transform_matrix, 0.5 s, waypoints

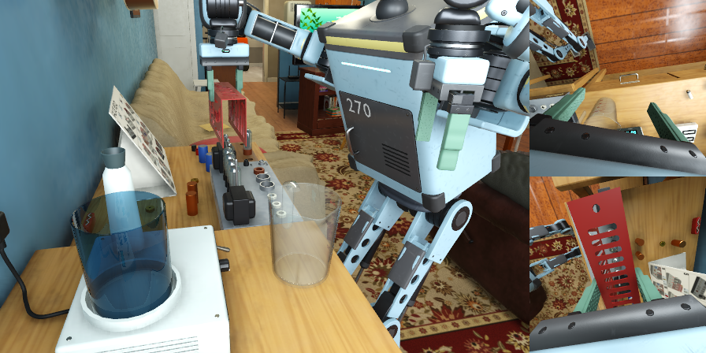R 442 -158 317, 1 0 -100, 98 -19 1, 56. L 326 364 333, 1 0 -100, 57 82 0, 110. Base. Camera 757 692 496, -41 -82 -40, -90 44 1
right matrix: 0.187 0.982 0.005 0.442 0.982 -0.187 -0.002 -0.158 -0.001 0.006 -1.000 0.317; gripper: 0.056
left matrix: -0.820 0.573 0.007 0.326 0.573 0.820 -0.003 0.364 -0.007 0.002 -1.000 0.333; gripper: 0.110
base: 0.000 0.000 0.000

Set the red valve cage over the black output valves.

right matrix: 0.238 0.971 -0.003 0.432 0.971 -0.238 0.001 -0.156 0.000 -0.003 -1.000 0.215; gripper: 0.050
left matrix: -0.820 0.573 0.005 0.327 0.573 0.820 -0.002 0.364 -0.005 0.001 -1.000 0.332
